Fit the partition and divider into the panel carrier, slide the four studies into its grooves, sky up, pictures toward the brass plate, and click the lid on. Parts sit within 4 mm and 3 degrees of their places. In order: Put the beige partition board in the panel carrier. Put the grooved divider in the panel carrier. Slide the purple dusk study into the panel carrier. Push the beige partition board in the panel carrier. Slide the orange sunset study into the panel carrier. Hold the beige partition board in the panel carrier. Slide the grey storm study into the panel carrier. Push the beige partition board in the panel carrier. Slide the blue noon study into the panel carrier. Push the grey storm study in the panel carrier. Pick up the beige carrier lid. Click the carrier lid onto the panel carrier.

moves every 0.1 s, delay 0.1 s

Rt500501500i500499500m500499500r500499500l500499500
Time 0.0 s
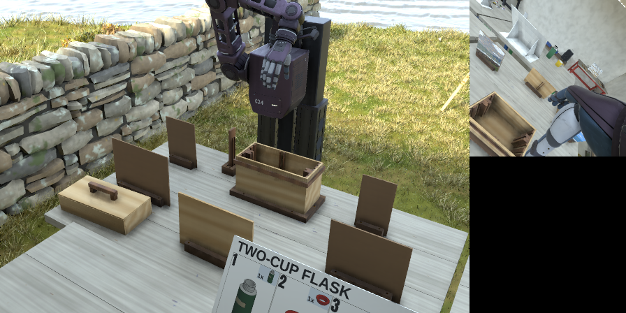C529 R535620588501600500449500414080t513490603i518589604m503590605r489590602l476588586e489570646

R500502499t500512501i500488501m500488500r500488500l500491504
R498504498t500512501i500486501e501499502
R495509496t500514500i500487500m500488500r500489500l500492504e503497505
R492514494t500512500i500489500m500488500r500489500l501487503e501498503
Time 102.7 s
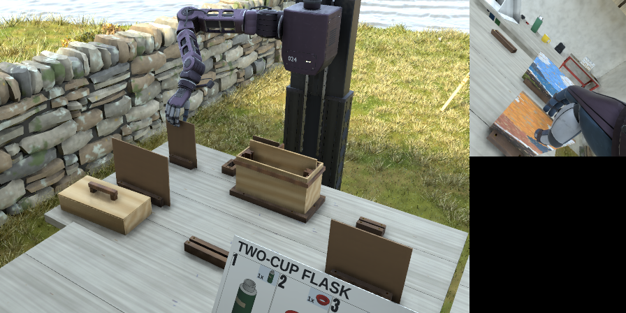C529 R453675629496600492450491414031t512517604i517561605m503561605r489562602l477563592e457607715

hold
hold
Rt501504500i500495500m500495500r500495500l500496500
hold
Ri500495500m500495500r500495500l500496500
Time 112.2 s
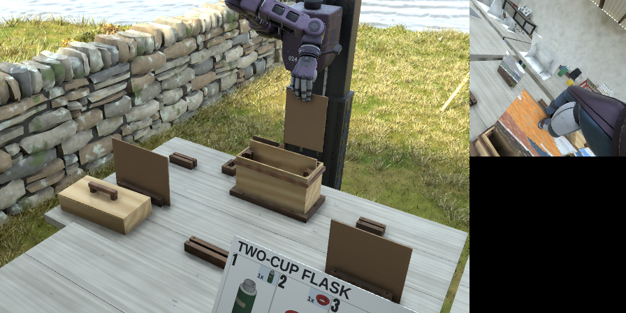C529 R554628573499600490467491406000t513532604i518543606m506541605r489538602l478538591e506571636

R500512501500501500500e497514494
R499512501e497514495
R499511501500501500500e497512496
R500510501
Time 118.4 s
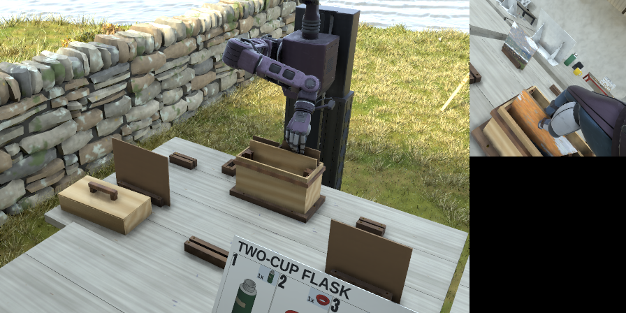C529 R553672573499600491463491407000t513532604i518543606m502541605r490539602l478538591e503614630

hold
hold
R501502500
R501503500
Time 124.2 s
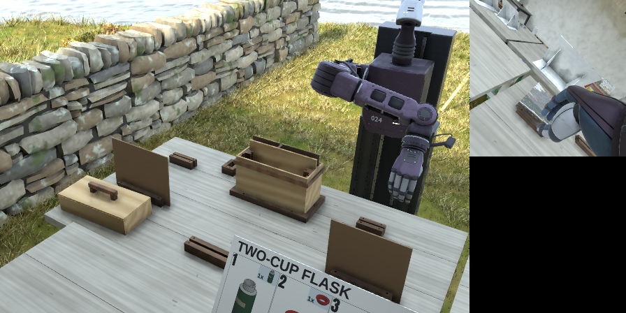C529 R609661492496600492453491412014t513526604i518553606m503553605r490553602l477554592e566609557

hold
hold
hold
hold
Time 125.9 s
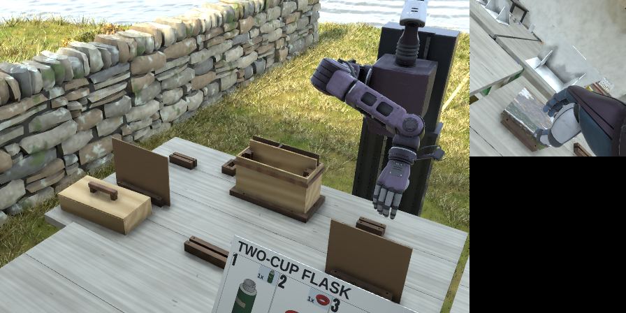C529 R595662480496600493451492413031t512517604i518561606m503561605r490562602l477563592e565607556

R477503483499502501500e496513498
R481502486e497512498
R487501491500501500500
R492500494
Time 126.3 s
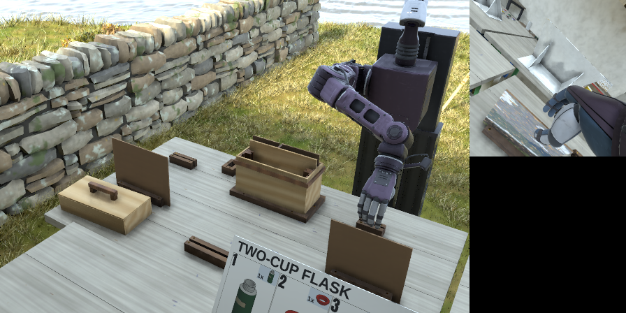C529 R585664473496600493450491414031t512517604i518561606m503561605r490562602l477563592e564612555

hold
hold
hold
R501501501
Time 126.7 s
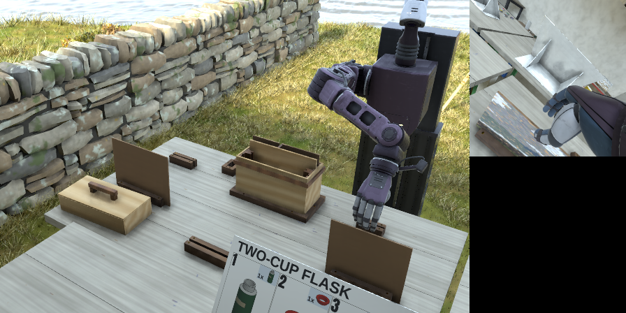C529 R582664471496600493449492414031t512517604i518561606m503561605r490562602l477563592e564613555

R501503501
R501508501
R501512501
R501515501500499500500
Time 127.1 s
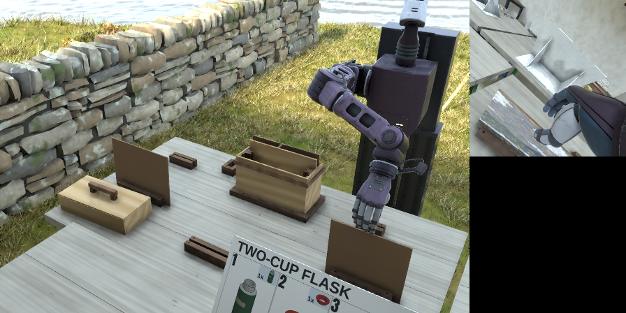C529 R582666471496600493449491414031t512517604i518561606m503561605r490562602l477563592e564614555

R501517501
R501516502
R501514502
R501510502500499500500
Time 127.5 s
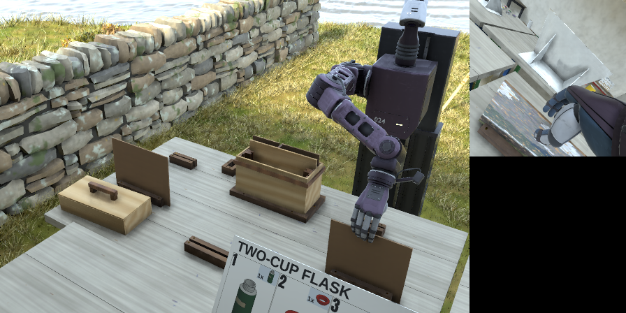C529 R582673471496600493450492414031t512517604i518561606m503561605r490562602l477563592e563618554

R501505501
hold
R501500500
hold
hold
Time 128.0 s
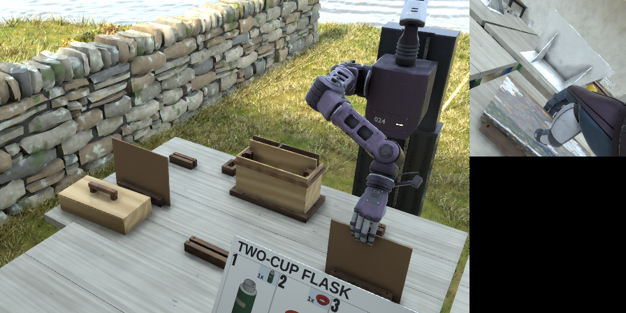C529 R582675471496600493451492413031t512517604i518561606m503561605r490562602l477563592e563619554

hold
Rt500505501i500494500m500495500r500495500l500494500
hold
Rt500505500i500494500m500495500r500495500l500495500
Rt500506500i500494500m500494500r500495500l500495500
Rt500506500i500494500m500495500r500495500l500495500
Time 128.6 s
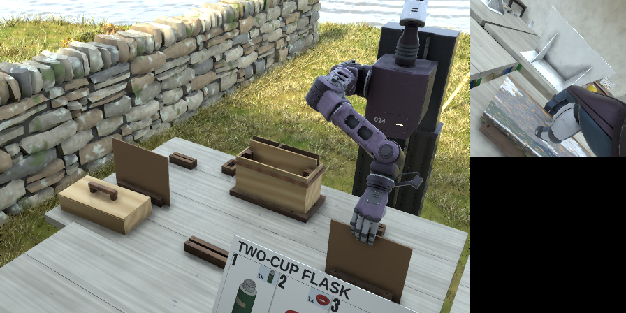C529 R582675471496600493451492413021t513522605i518555606m503556605r490557602l477558592e563619554

Rt500505500i500493500m500494500r500495500l500495500
Rt500506500i500493500m500494500r500495500l500495500
Rt500506500i500493500m500494500r500495500l500495500
Rt500506499i500494499m500494499r500495500l500495500
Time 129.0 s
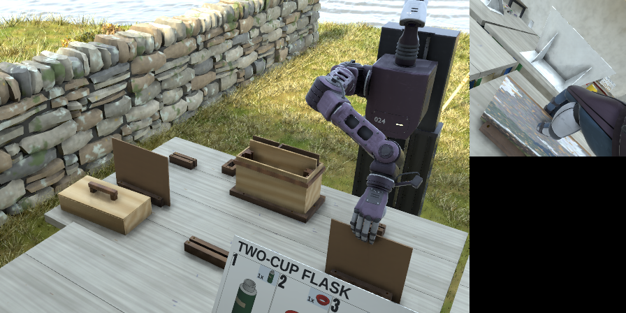C529 R582675471496600493451492413007t513528605i518547606m503549606r490550602l477551592e563619554

Ri500497499m500497499r500494500l500494500
Rt502519492i499489495m500496497r500492500l500492500
Rt505535480i498480490m501492495
Rt508543468i497473484m501489493r501493496
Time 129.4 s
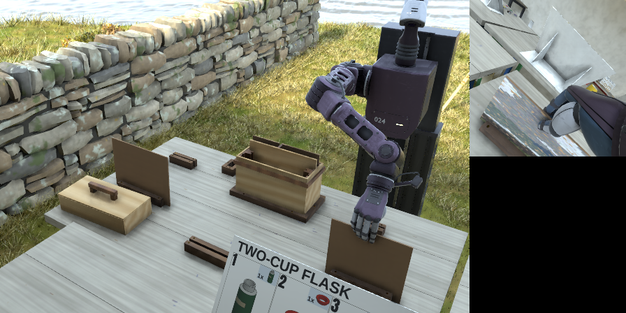C529 R582675471496600493451492413000t513532605i518544606m503544605r489544603l476544592e563619554

Rr502491495l502497499
Rt507542469m500489494l503496498
Rr502492496
hold
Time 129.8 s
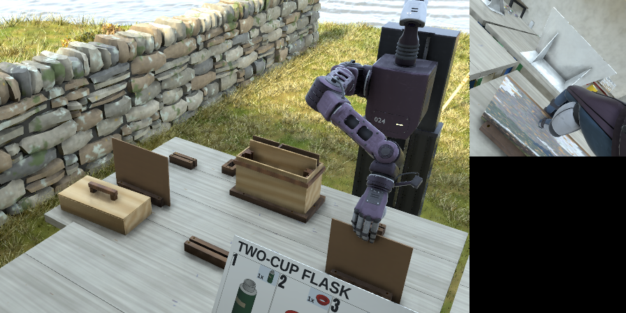C529 R582676471496600493451492413000t513533604i518543606m505544604r490543603l476542592e563619554

Rr501493496
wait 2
R501498501
R501496501
R501493500
R501489500
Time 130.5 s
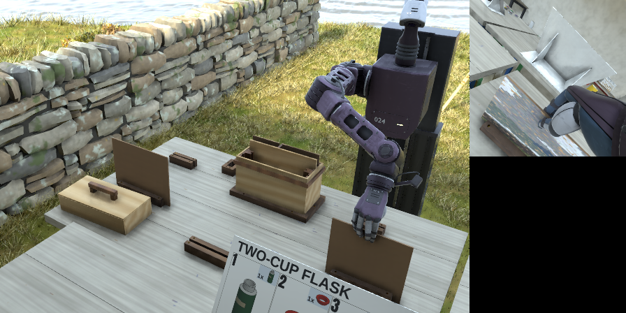C529 R582675472496600493451492413000t514533604i518543605m507543604r490542602l477542592e563619554

R501486500
R501483501
R501479501
R501476501
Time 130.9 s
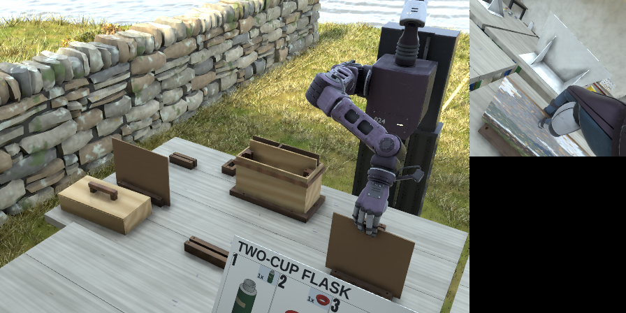C529 R582670471496600493451492413000t514533604i518543605m507543604r490542602l477542592e563616555

R501474501
R501474503i497472483m497488493l501500500
R502472508
R503472514t505541470m498489494r501496498l499500500
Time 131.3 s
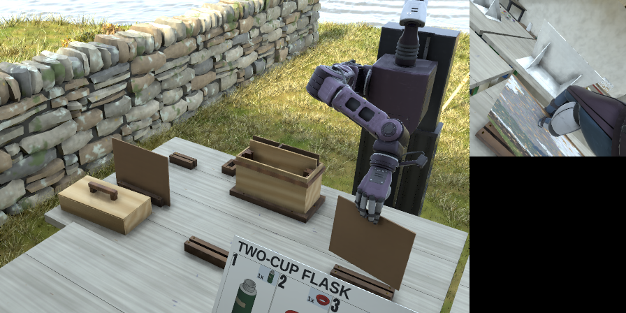C529 R582660472496600493451492413000t515534604i518544606m506543604r490540601l478539591e563611556

R504473522500498500500m499491495l499500500
R505475527500497500500
R504476531500497500500
R504477533500497500500m498490494r500497498e488471524
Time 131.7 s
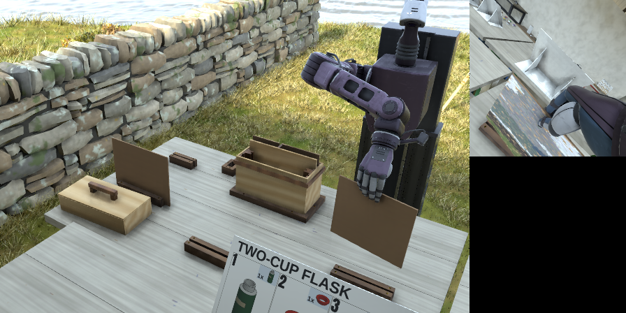C529 R584649480496600492453491412000t515534604i518544606m506543604r491540601l478539591e559603562

R504478534500497500500e490471525
R505478534501497500500e493471526
R505480533501497500500e495473526
R505481531501497500500e495476525
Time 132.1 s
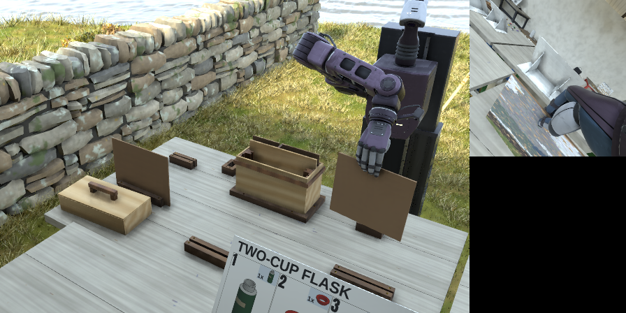C529 R585640493497600491457491410000t515534604i518544606m505543604r490540601l478539591e554592572

R505482529e497479524
R505483526501498500500e500479523
R505485523501498500500e500483521
R504487520500498500500
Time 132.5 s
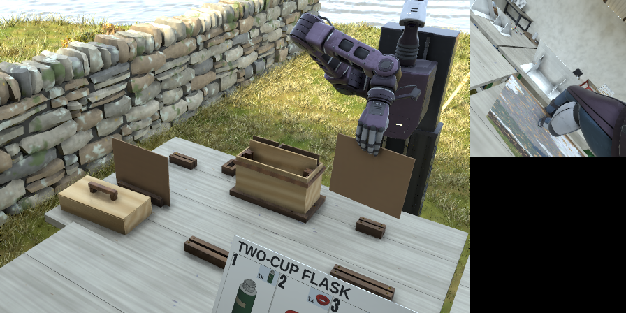C529 R587633505497600492460491409000t515534604i518544606m505543604r490540601l478539591e553582582

R503489518
R503490515500499500500t504540470m499491495
R503492512501499500500
R503494509501499500500
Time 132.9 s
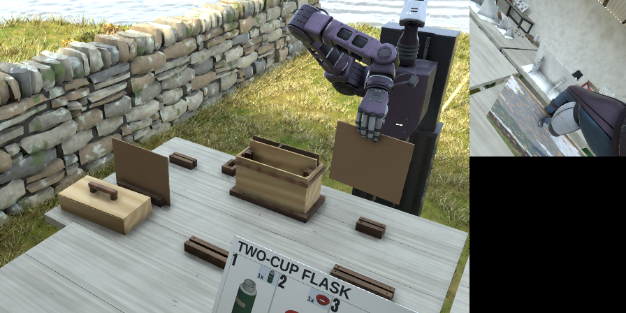C529 R588628513497600491461491408000t515534604i518544606m505543604r490540601l478539591e552579589

R502495506t504540471m500492496
R502497504
R502498502m501494497
R502499501500499500500
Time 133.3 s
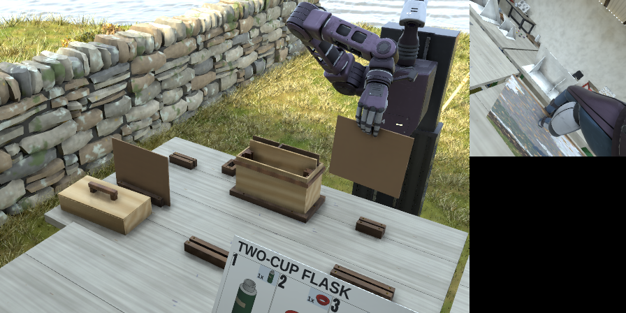C529 R588626516497600492462491408000t514534604i518545606m502543604r490541601l478539591e551578591

hold
hold
hold
Rt503540471i496471482m501493496l501499500 B499494500
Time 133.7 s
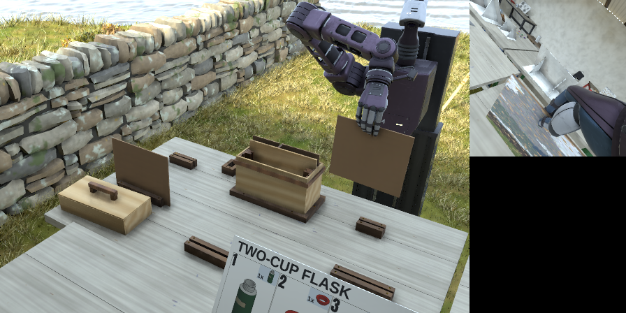C529 R589626516497600492463491407000t514534604i518545606m503543604r490541601l478540591e551578591

B496485500
B493474500
B491464500
B489454500
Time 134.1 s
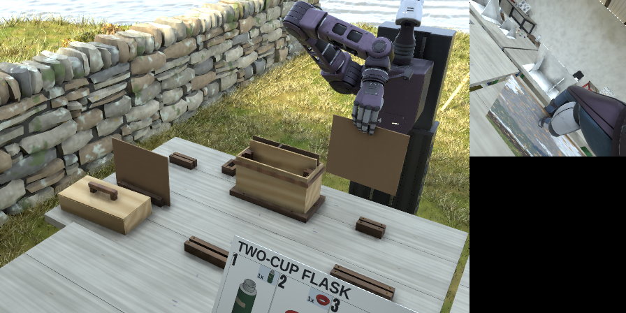C529 R585627520497600492463491407000t514534604i518545606m503543604r490541601l478540591e547578595

B487448500
Rt502539471l501498499 B485442500
B485440500
B484438500
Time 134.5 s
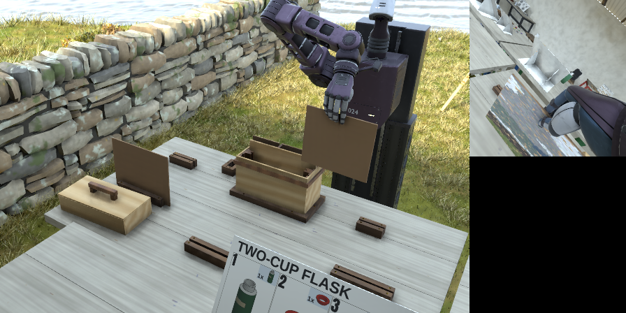C529 R569626536497600492463491407000t514534604i518545606m503543604r490541601l478539591e531578611

B484439500
B485440500
B486445500
B488451499
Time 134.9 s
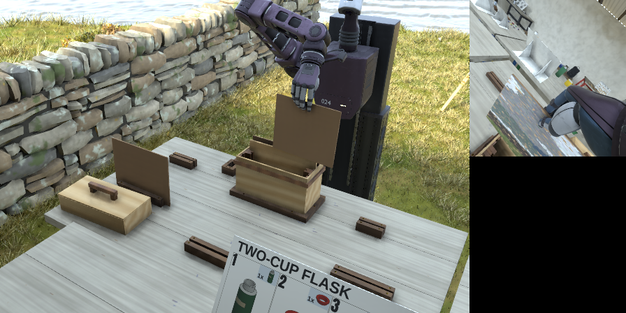C529 R550626556497600492463491407000t514534604i518545606m503543604r490541601l478539591e512578631

B490459500
Rt502539472r500497499l502498499 B492469500
B494479500
B498490500
